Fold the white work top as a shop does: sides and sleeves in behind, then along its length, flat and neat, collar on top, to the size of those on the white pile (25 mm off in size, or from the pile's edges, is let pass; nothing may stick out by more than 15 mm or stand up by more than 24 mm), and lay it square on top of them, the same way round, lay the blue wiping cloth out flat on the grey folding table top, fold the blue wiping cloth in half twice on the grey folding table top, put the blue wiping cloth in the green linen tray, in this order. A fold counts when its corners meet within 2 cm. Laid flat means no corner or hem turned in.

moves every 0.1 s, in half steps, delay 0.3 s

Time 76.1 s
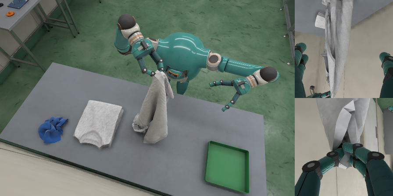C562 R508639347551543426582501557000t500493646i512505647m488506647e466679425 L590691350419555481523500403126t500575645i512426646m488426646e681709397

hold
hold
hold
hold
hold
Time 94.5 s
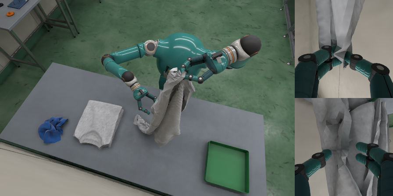C562 R505725348560539430576500565045t500468645i512530646m488530646e430732445 L531624335409529470532500405000t500506642i512491645m488491645e605668390

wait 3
Rt500502500i500499500m500499500
R502500499t500511498i500492499m500492499
Rt500503500i500498500m500498500
Rt500512497i500490498m500490498
Rt500501501i500498501m500498501
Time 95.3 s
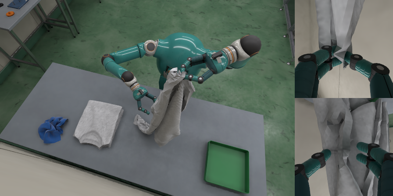C562 R505725348560539430576500565045t500468645i512531646m488530646e430732445 L531624335409529470532500405000t500506642i512491645m488491645e605668390

Rt500503501i500497501m500497501
R500500500t500501502i500497501m500497501
Rt500503500i500497500m500497500
Rt500513496i500490497m500490497
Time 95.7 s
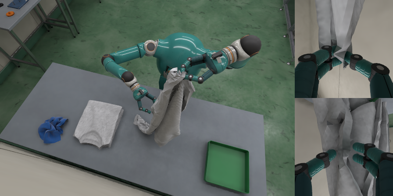C562 R505725348560539430576500565027t500478644i512523645m488523645e430732445 L531624335409529470532500405000t500506642i512491645m488491645e605668390

Rt500504498i500497499m500497499
Rt500501501i500498501m500498501
Rt500500503i500499502m500499502
R502500499t500501502i500497501m500497501
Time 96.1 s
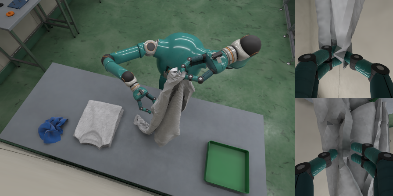C562 R505725348560539430576500565020t500482644i512519646m488519646e430732445 L531624335409529470532500405000t500506642i512491645m488491645e605668390

Rt500503500i500495500m500495500
Rt500504499i500497499m500497499
Rt500511496i500492497m500492497
Rt500517492i500488495m500488495
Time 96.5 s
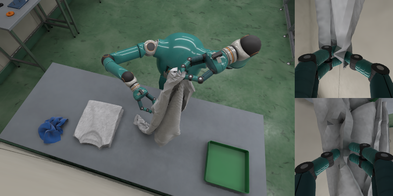C562 R505726348560539430576500565014t500485646i512516647m488516647e430732444 L531624335409529470532500405000t500506642i512491645m488491645e605668390

Rt500522488i500483492m500482492
Rt500520488i500484492m500483492
Ri500485493
hold
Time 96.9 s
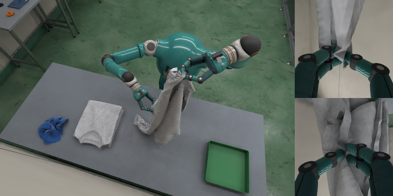C562 R505726347560539430576500565000t500493643i512509645m488509645e430732444 L531624335409529470532500405000t500506642i512491645m488491645e605668390

hold
hold
hold
hold
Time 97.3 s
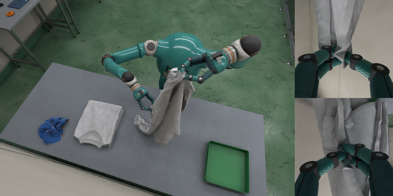C562 R505725347560539430576500565000t500496642i512506644m488509645e430732444 L531624335409529470532500405000t500506642i512491645m488491645e605668390

hold
hold
hold
hold
hold
